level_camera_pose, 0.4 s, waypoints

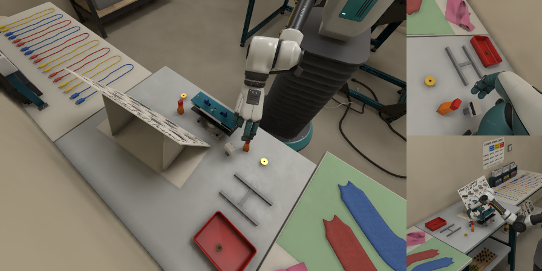R 154 507 329, -2 100 0, -17 0 -98, 73, tips 15 3 125, 24 91 125, 6 91 125, -10 40 66, -21 39 59. Base. Camera 630, 2 87 50, 100 -2 0
R539627332498600500483500402073t500500500i500500500m500500500r500500500l500500500 B500500500

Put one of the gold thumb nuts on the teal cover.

R557644314500600499531499405073
